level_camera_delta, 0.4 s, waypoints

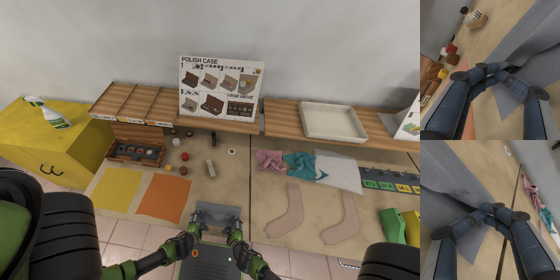R 135 978 198, 13 41 90, 62 -75 25, 0, tips 0 -15 143, 12 -5 143, -12 -4 144. L -61 977 227, 13 41 90, 52 75 -42, 0, tips 0 15 142, 12 6 143, -12 6 143. Base. Camera 1811, 0 80 60, 100 0 0

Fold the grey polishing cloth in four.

R499500498500500500500t500519491i500487492m500485491 L500501499500500500500t500482492i500512492m500513492 B500499500
